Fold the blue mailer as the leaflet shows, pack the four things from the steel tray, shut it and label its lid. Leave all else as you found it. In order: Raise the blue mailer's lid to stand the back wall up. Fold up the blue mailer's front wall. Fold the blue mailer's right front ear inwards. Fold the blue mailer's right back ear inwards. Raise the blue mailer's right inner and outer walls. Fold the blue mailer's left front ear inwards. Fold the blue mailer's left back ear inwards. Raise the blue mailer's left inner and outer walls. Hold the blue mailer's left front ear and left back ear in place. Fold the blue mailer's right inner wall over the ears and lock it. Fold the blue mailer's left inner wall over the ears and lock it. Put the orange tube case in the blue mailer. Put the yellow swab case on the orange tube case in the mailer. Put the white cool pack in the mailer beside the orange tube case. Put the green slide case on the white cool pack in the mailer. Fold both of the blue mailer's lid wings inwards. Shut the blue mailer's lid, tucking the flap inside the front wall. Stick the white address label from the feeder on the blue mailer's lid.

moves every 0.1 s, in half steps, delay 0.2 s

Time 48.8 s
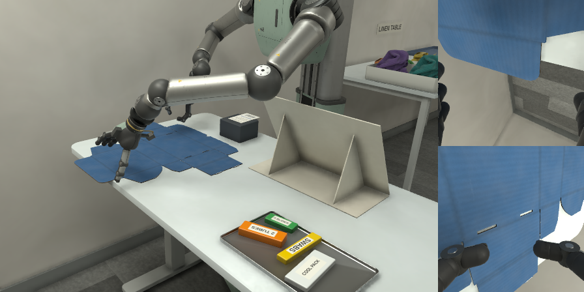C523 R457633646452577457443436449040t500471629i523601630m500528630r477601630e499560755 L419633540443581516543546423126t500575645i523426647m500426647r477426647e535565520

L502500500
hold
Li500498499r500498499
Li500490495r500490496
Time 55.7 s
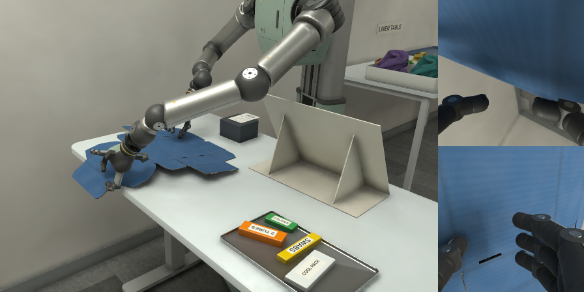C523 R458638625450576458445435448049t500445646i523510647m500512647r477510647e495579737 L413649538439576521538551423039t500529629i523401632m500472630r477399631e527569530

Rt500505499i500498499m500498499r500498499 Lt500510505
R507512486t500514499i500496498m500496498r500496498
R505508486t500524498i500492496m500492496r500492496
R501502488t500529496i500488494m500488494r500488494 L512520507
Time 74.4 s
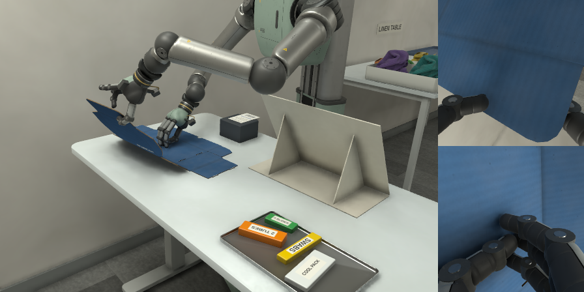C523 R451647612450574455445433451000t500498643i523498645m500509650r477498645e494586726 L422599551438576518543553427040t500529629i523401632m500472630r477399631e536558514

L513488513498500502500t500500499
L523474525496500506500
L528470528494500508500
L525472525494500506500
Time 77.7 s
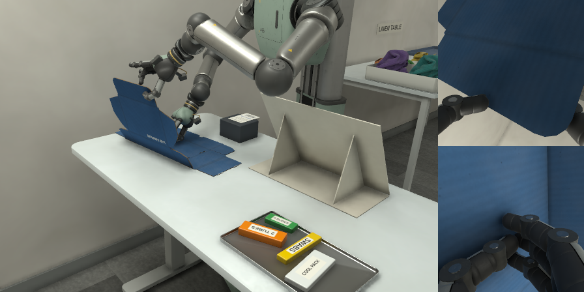C523 R456648617450574455445433451000t500499642i523501646m500510649r477501646e497585731 L440584570427568508535547419041t500530629i523401632m500472630r477399631e540559512

hold
R504510506 L508496506502498500500
L525490519504498500500e498492496
R504512506 L538486530504498502500e497478490
L540486532506498502500e497470488
L540486534508500500500e497470488
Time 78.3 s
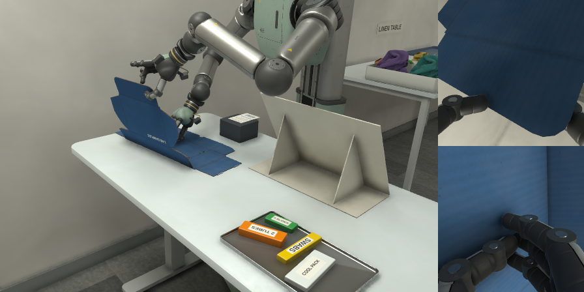C523 R456648617450574455445432451000t500498642i523500646m500509649r477501646e497585731 L443583571427567508536549420040t500530629i523401632m500472630r477399631e540558511

L538488536508502500500e499470488
L538488538508504502500e501470488
L538490538508504502500e501478490
L538490538510504501500
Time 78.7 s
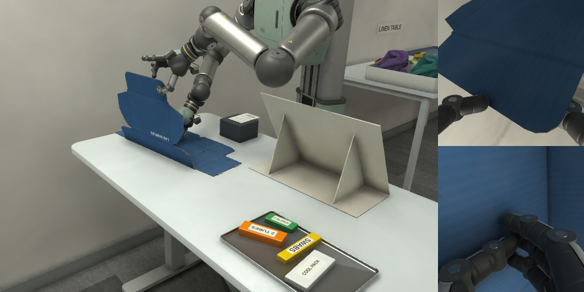C523 R456648617450574455445432451000t500498642i523500646m500509649r477501646e497585731 L451580579426566512535553423040t500530629i523401632m500472630r477399631e540551509

L536492540512504499500
L536496540514504495500
L534500538514504493500e496496500
L536504538514502491500e492482498
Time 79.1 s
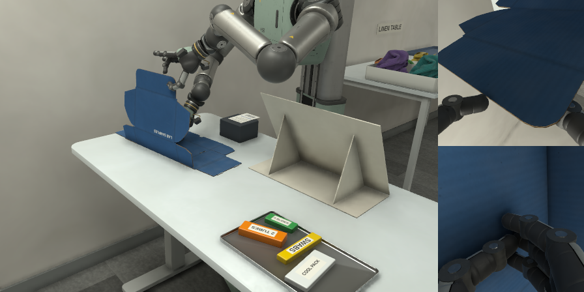C523 R456648617450574455445432451000t500498642i523500647m500509649r477501646e497585731 L459578587426564519533559426040t500530629i523401632m500472630r477399631e540549508

L540504538513500489500e486472499
L540506540513500487500e484470501
L536510538511502487500e484478503
L534512538511502489500
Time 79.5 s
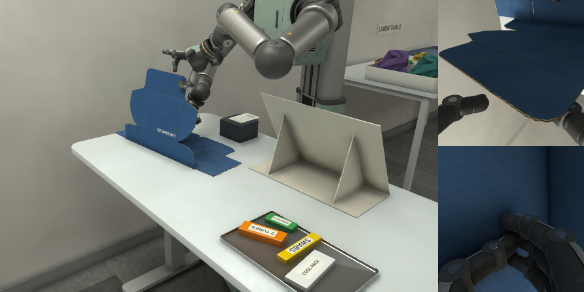C523 R456648617450574455445432451000t500498642i523500647m500509649r477501646e497585731 L467579596430566527535565432040t500530629i523401632m500472630r477399631e538545508

L534516536513500489500
L526514529511500489500
L515508515
hold
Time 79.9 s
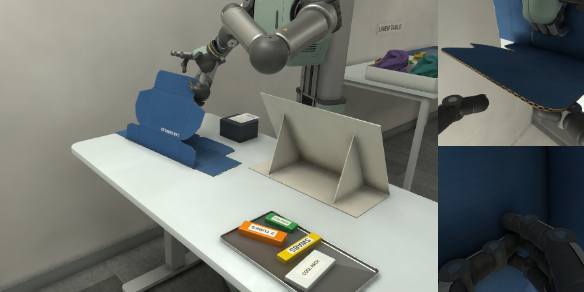C523 R456648617450574455445432451000t500498642i523500647m500509649r477501646e497585731 L475582604436569534541568439040t500530629i523401632m500472630r477399631e535544509

Lt500500499
hold
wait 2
L502500504
L504502508502500498500
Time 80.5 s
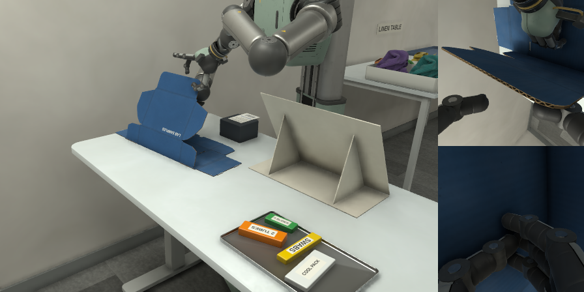C523 R456648617450574455445432451000t500498642i523500647m500509649r477501646e497585731 L476583606438570535542568440040t500529628i523401632m500472630r477399631e535545510

L507504510
L508506508502498498500t500500501
L508506508504498496500
L507504510
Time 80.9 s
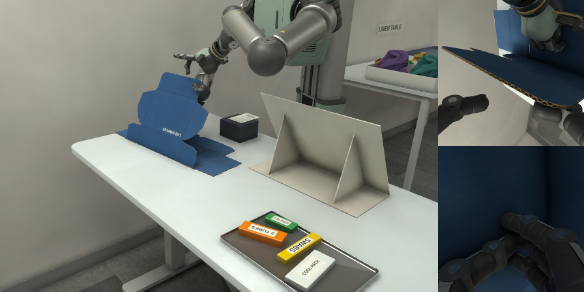C523 R456648617450574455445432451000t500498642i523501647m500509649r477501646e497585731 L477584607439570536543568441040t500530628i523401632m500472630r477399631e534545510

L507504510502500498500
L509506510502500498500
L508506508504500498500
L506504508504500498500
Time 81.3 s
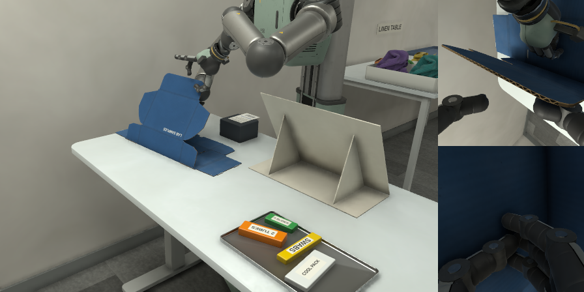C523 R456648617450574455445432451000t500498642i523501647m500509649r477501646e497585731 L479585609440571537545568442040t500530629i523401632m500472630r477399631e533546511

L506504508502500498500
L508504508502500498500
L508504508502500498500
L508504508502500498500
